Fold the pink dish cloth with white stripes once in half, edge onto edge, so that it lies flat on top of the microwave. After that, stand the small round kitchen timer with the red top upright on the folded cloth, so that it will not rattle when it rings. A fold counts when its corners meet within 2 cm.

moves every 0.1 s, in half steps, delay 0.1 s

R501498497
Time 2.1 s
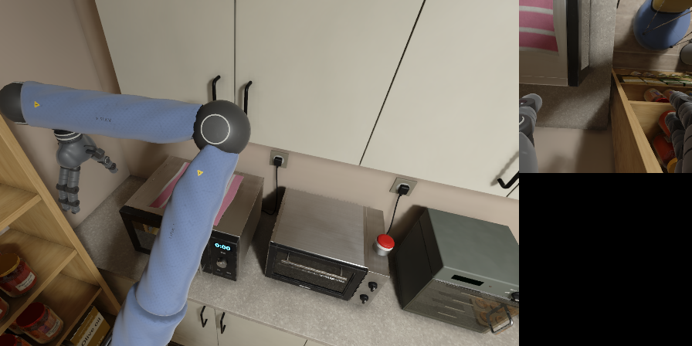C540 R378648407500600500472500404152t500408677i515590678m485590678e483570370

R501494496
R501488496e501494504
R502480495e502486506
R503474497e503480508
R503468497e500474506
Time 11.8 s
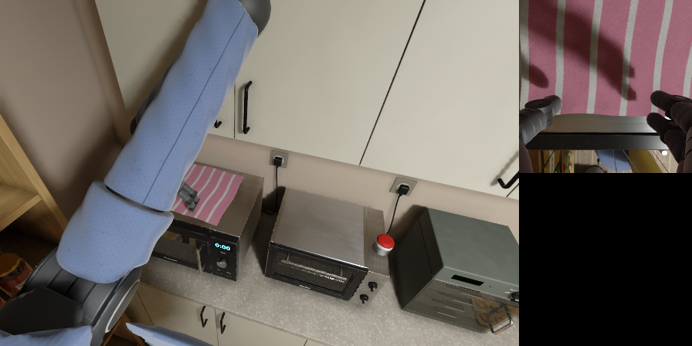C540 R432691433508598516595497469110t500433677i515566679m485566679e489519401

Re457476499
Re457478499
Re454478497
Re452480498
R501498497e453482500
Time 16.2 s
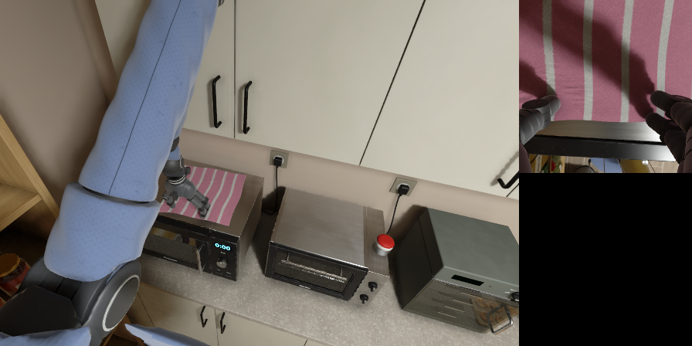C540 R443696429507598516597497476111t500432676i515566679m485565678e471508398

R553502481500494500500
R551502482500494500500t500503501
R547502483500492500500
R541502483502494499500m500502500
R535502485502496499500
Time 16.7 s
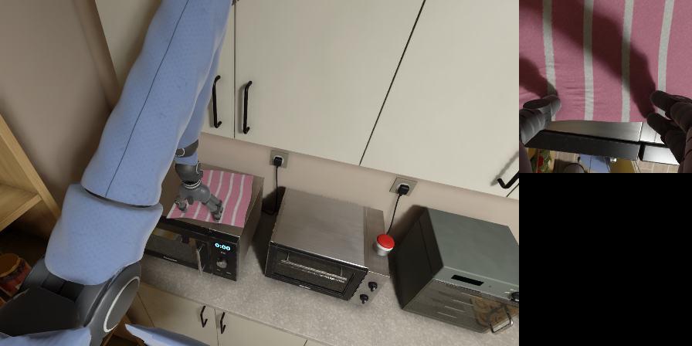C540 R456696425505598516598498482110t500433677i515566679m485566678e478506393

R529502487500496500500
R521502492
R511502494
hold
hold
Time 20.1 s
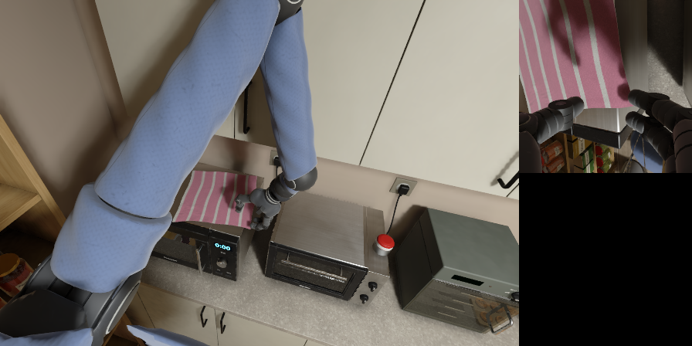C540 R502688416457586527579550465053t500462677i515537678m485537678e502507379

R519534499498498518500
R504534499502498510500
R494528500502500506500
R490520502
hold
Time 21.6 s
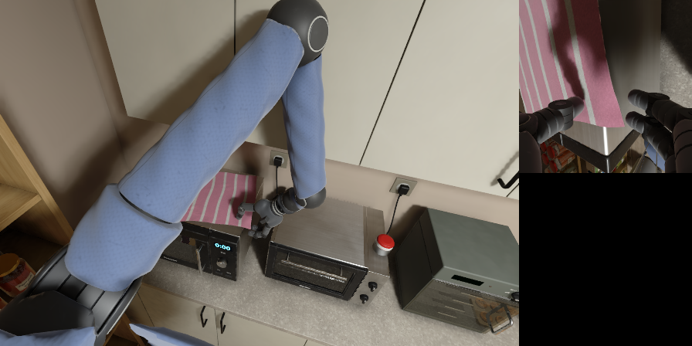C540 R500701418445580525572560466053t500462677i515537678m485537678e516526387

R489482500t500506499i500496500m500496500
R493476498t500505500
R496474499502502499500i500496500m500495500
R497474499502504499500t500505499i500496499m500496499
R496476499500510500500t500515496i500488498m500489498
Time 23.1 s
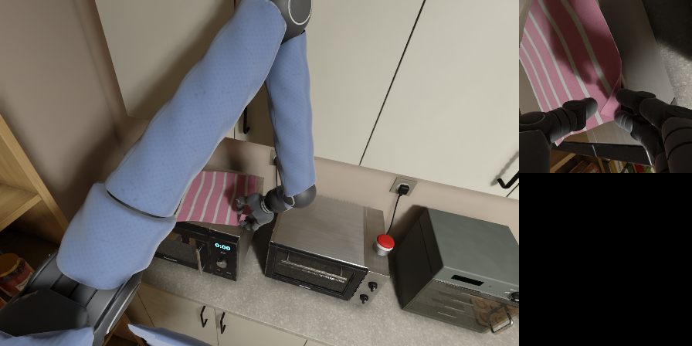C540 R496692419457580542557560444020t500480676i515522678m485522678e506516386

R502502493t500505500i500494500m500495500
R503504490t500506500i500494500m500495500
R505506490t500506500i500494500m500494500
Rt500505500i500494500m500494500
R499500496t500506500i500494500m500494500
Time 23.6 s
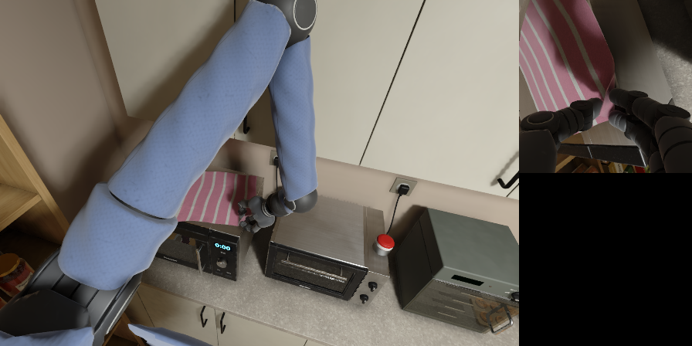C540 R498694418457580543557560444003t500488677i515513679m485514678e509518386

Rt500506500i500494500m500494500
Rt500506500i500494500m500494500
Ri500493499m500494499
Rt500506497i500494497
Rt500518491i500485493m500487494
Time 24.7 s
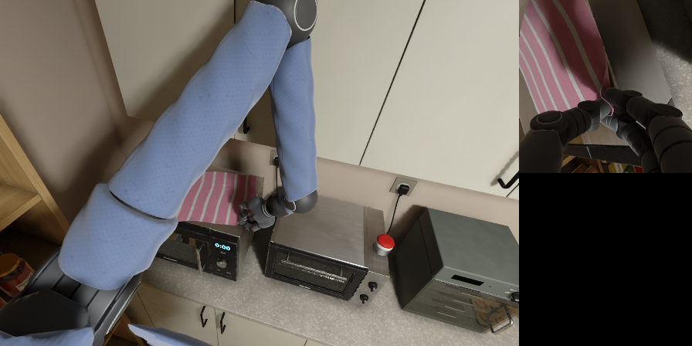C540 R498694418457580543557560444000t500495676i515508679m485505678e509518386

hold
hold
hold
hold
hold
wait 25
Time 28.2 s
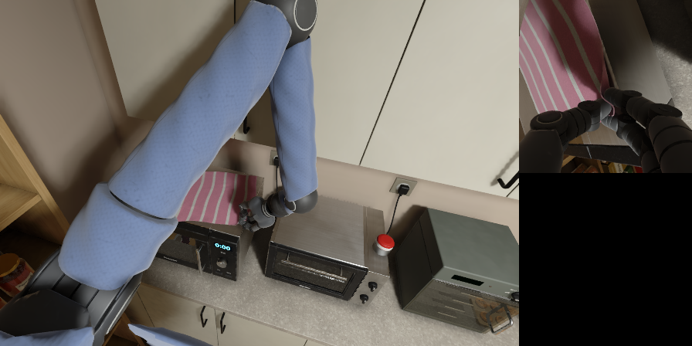C540 R498694418457580543557560444000t500495676i515508679m485505678e509518386

hold
hold
hold
hold
hold
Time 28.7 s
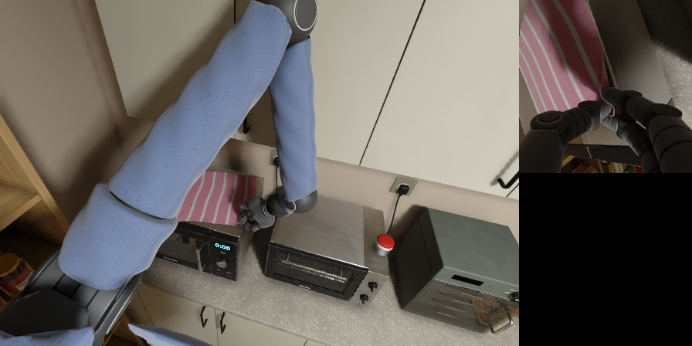C540 R498694418457580543557560444000t500495676i515508679m485505678e509518386

hold
hold
hold
hold
hold
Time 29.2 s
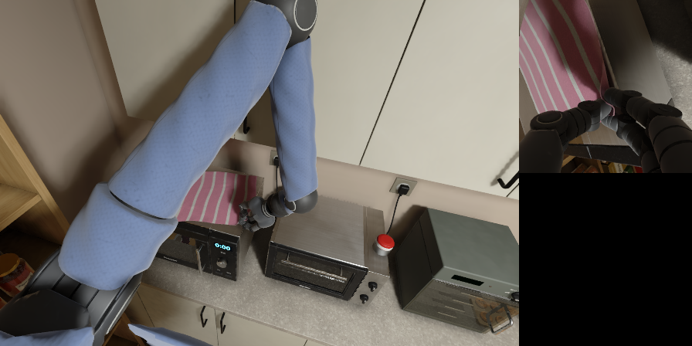C540 R498694418457580543557560444000t500495676i515508679m485505678e509518386

hold
hold
hold
hold
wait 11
R495484517500500506500
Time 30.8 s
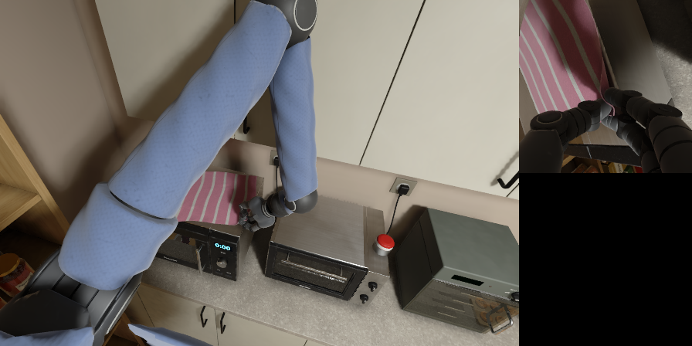C540 R498694418457580543557560444000t500496676i515508679m485505678e509518386

R494470536502500512500
R492458548508500510500
R484450550513502508500e485496505
R470446541522506501500e453494534
R452448532527508492500e451488529
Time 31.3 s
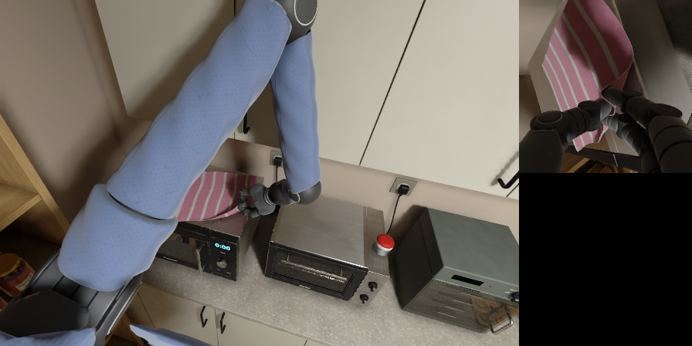C540 R496684429452573549551568448000t500496676i515508679m485505678e508515384

R438458529529506487500e470486511
R431468527529502485500
R427480529524496485500
R427488533520494484500
R428496535517492481500
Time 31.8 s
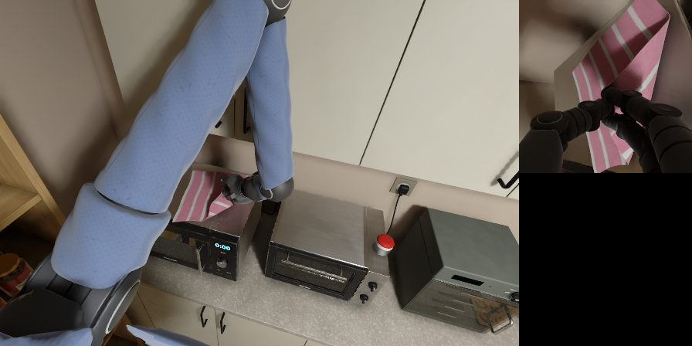C540 R478675438462565565560571464000t500496676i515508679m485505678e498511387

R425500534514490480500
R424502532512490474500
R425506527508490469500
R431508521505492466500
R442512515504494464500
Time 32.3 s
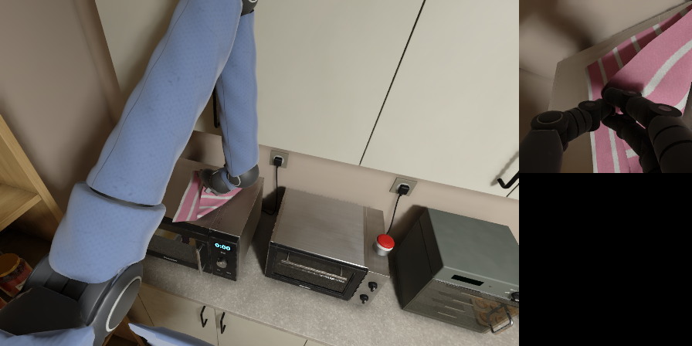C540 R459677448471566569579557477000t500496676i515507679m485505678e484509394

R450516510500494466500e406488523
R457518509496494465500e416486514
R464520507496494465500e416488514
R469522503493494464500e408494516
R472524499490494465500e406500517
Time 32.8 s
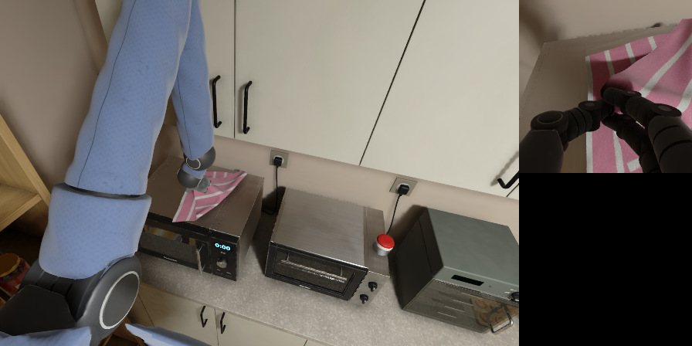C540 R446683452491574567594528482000t500496676i515507679m485505678e460505399

R474526499486494467500e412506521
R478528497484492468500e428516524
R483528495482492468500e448522525
R487524494483492470500e470524524
R490516491482492473500e489522521
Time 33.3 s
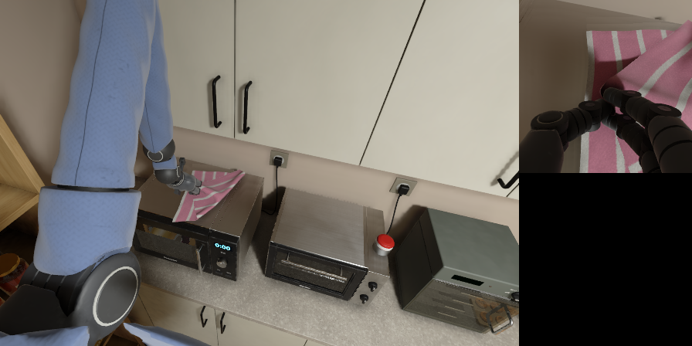C540 R440691452509582557599497489000t500497676i515507679m485505678e440506403

R492508490483492476500t500526484e507520519
R495502491487492481500e521518516
R497500491488492485500e522516513
R499496492491494488500e514512510
R500494494495498493500e507510508
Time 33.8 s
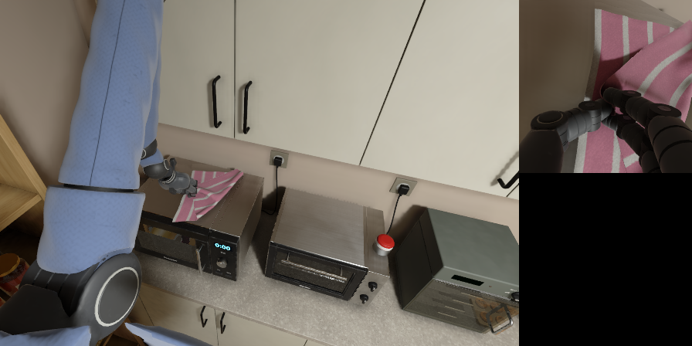C540 R438693450521586547597477499000t500497676i515507679m485505678e442510406

hold
hold
hold
hold
R503498497
R505498496
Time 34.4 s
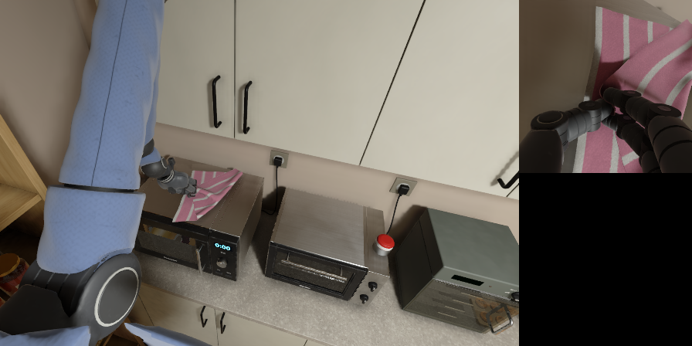C540 R438693450522586546597476499000t500497676i515507679m485505678e443510407

R507498495
hold
hold
R501496497
hold
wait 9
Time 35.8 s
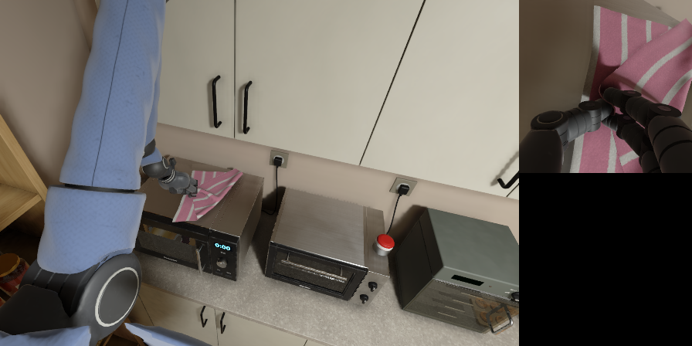C540 R439693450522586546597476499000t500497676i515507679m485505678e443510407

hold
hold
hold
hold
hold
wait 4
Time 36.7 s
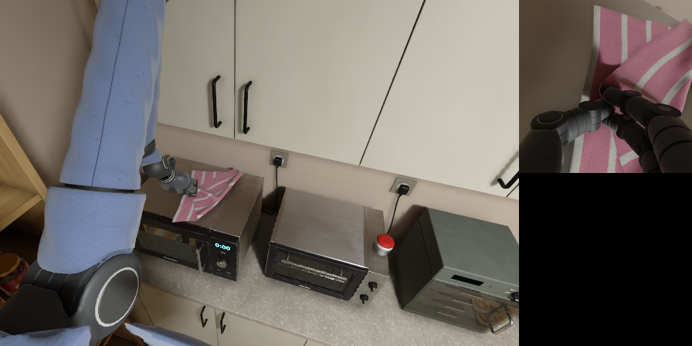C540 R439693450522586546597476499000t500497676i515507679m485505678e443510407

hold
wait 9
R498492494494496494500e517510506
R495488493489492487500e529512509
R495484491485488482500e506508506
R492480490484486478500e496508508
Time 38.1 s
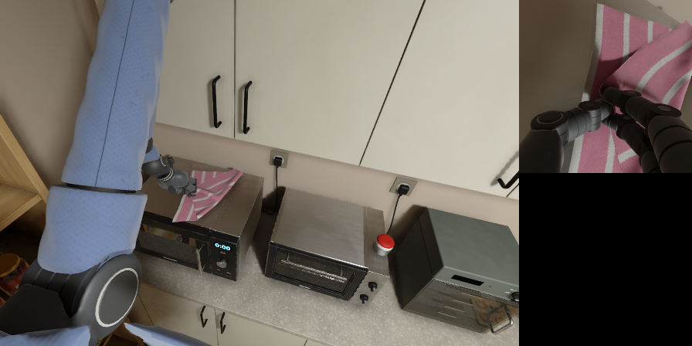C540 R438692449525587543596471503000t500497676i515507679m485505678e446510407

R492474490482486475500e500512513
R495470493483486472500e502518516
R501462496487488471500e494518517
R505454496492490467500e486520520
R509444497496490465500e472518517
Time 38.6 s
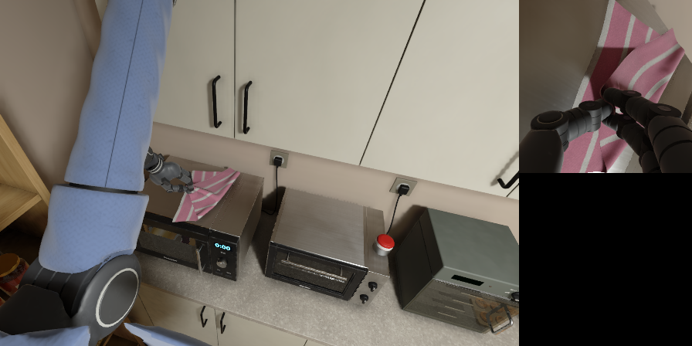C540 R437685448540585534585452521000t500497676i515507679m485505678e446512408

R512442498500492466500e461516514
R513438495502494465500e446506509
R514440493501494468500e434496499
R512446485495494474500
R508456480489496483500
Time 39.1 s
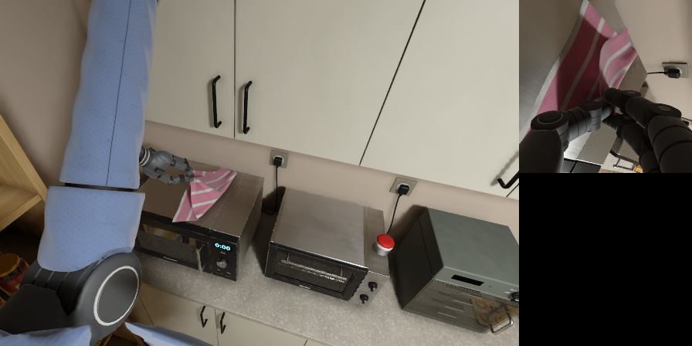C540 R440669447561570536565429528000t500497676i515507679m485505678e435511408

R505468479488498490500
R505480479489500493500
R503490486493500498500
R501496496
hold
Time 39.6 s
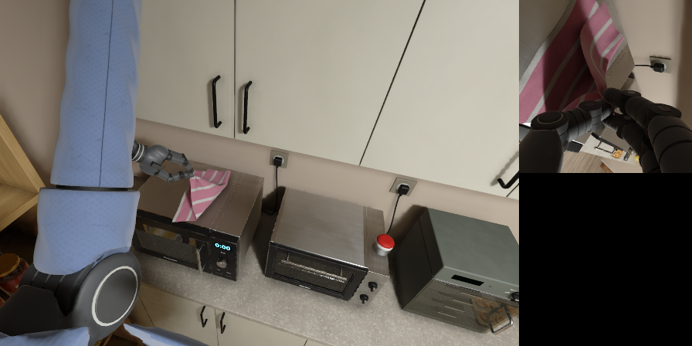C540 R441662443567568531557427536000t500497676i515507679m485505678e433507404

hold
hold
hold
hold
hold
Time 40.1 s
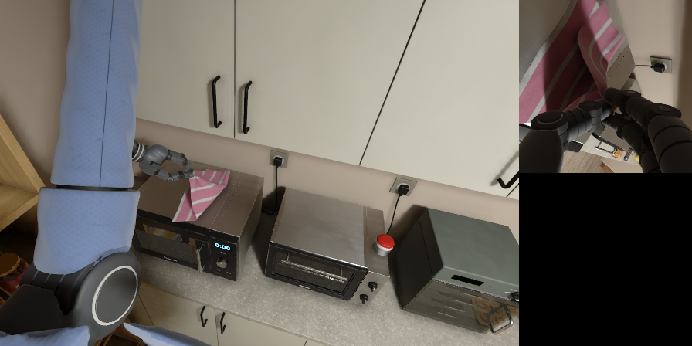C540 R441662443567568531557427536000t500497676i515507679m485505678e432507404

hold
hold
hold
hold
hold
hold
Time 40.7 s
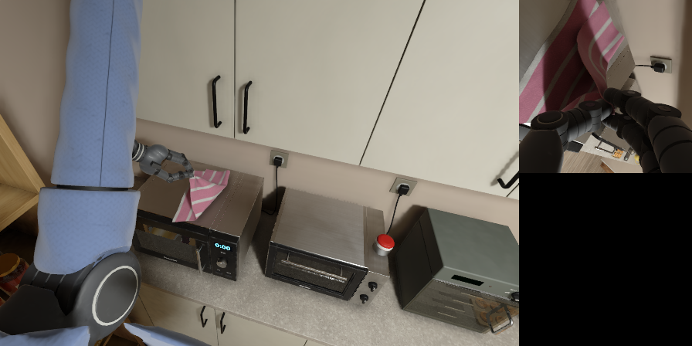C540 R441662443567568531558427536000t500497676i515507679m485505678e432507404

hold
hold
hold
hold
hold
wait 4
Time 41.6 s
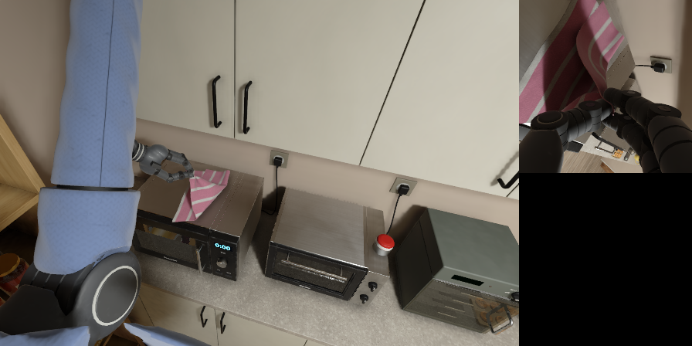C540 R441662443567568531558427536000t500497676i515507679m485505678e432507404

hold
hold
hold
hold
hold
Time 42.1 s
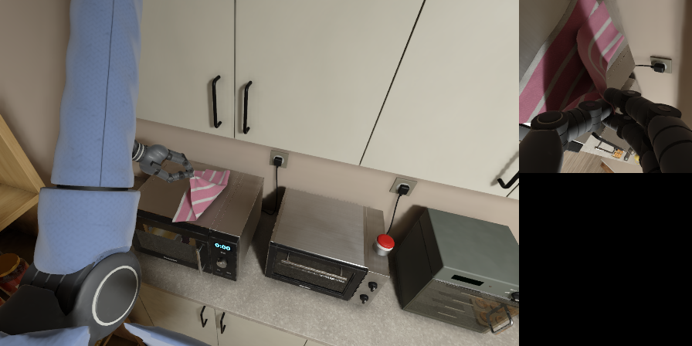C540 R441662443567568531558427536000t500497676i515507679m485505678e432507404

hold
hold
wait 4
R493488498501498502500
R481480501502496506500
R477476502502496510500
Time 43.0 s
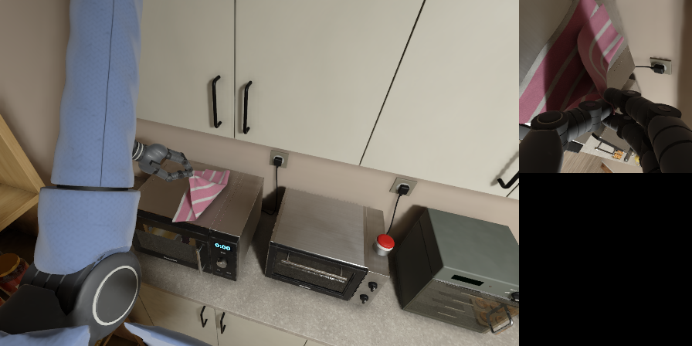C540 R440661443566568532558427537000t500497676i515507679m485505678e433506403

R475474503502494510500
R477476502501494508500
R479480501503496508500
R484482502502496506500
R488486502501496504500
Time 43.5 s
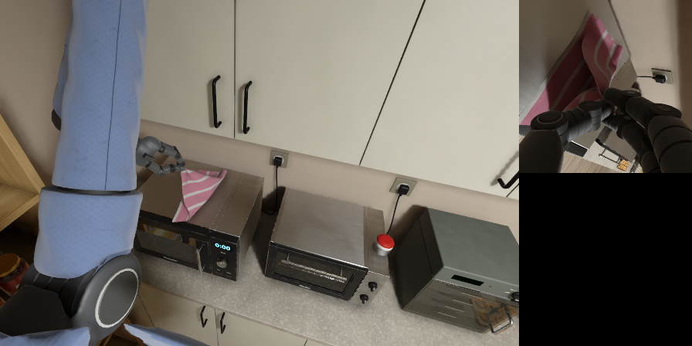C540 R433656445558573536562431538000t500497676i515507679m485505678e439501398

R496490499501498504500
hold
hold
R501498496
hold
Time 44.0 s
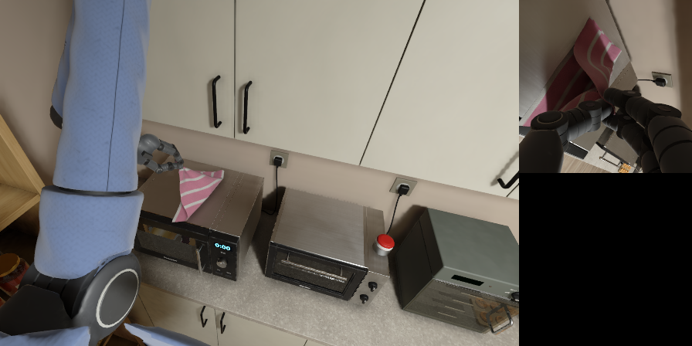C540 R432654445557574537563432539000t500497676i515507679m485505678e441500396

hold
hold
hold
hold
hold
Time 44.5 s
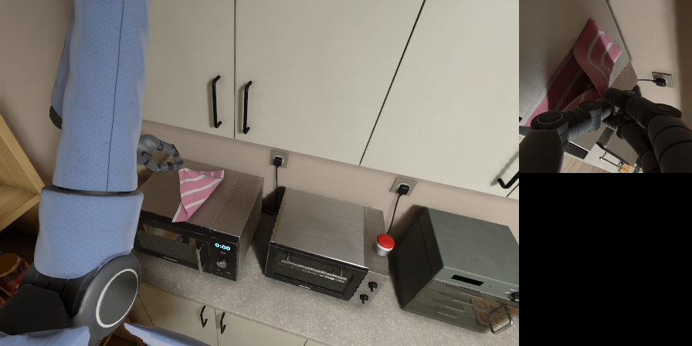C540 R432654445557574537563432539000t500497676i515507679m485505678e441500396

hold
hold
hold
hold
hold
hold
hold
hold
hold
hold
Rm500479488
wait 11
R511508490499498496500
